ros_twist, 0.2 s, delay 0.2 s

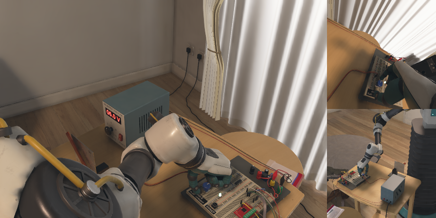R 307 -573 41, -1 -1 -100, 66 -75 1, 19, tips 15 23 124, 15 70 125, 7 43 74, -10 40 66, -21 39 59. Camera -202 -582 594, 81 18 -56, 23 -97 1

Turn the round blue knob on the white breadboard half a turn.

twist: {linear: {x: -0.003, y: -0.002, z: -0.001}, angular: {x: 0.00, y: 0.01, z: 0.03}}
gripper: {position: 0.019}
thumb: {thumb_x: 0.000, thumb_y: 0.000, thumb_z: 0.000}
index: {index_x: 0.000, index_y: 0.000, index_z: 0.000}
middle: {middle_x: 0.000, middle_y: 0.000, middle_z: 0.000}
ring: {ring_x: 0.000, ring_y: 0.000, ring_z: 0.000}
little: {little_x: 0.000, little_y: 0.000, little_z: 0.000}
